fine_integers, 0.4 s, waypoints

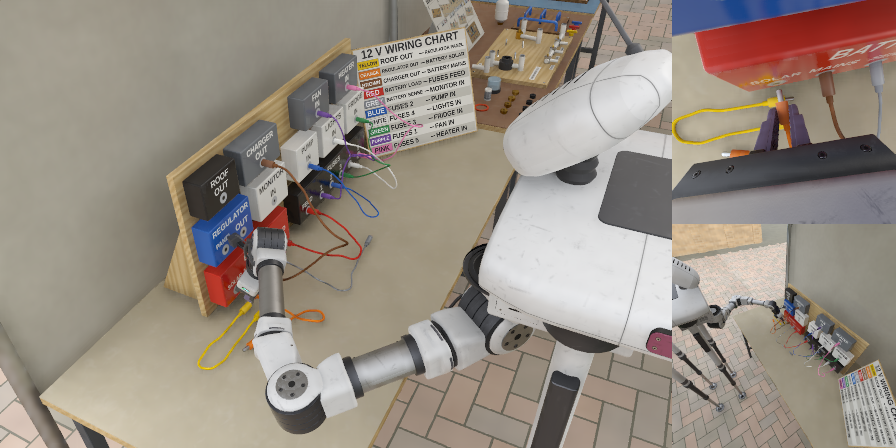R 808 -48 65, 41 -13 -90, 0 -99 14, 16. Base. Camera 116 751 1051, 39 -69 -61, -88 -46 -4
80773,-4804,6540,29333,463,6343,1559,0,0,0

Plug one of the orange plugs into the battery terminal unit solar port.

81176,-4760,6608,29375,468,6225,0,-8,-18,0
